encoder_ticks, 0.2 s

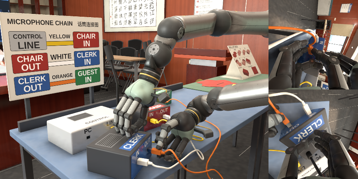R joints 92 3 -105 38 -53 4 105, 814 -39 876, 46 19 -87, 79 37 49, 4, tips 0 -11 144, 23 10 147, 0 10 147, -23 10 147. L joints 66 -3 -98 60 -16 -91 -57, 728 -7 830, 84 46 -29, 27 12 96, 7, tips 0 3 141, 23 -23 147, 0 -22 148, -23 19 112. Torso joints 660. Base. Camera 977 560 1135, -28 -93 -22, -96 29 0
3091,2081,858,2480,1440,2096,3242,4,0,-11,144,23,10,147,0,10,147,-23,10,147,2800,2011,936,2731,1861,1014,1401,7,0,3,141,23,-23,147,0,-22,148,-23,19,112,660,0,0,2048

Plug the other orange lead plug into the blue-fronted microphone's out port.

3081,2073,852,2465,1445,2100,3237,17,0,-25,149,23,10,147,0,10,147,-23,10,147,2801,2011,937,2727,1861,1019,1400,0,0,-4,137,23,-23,147,0,-9,145,-23,19,112,659,0,0,2048
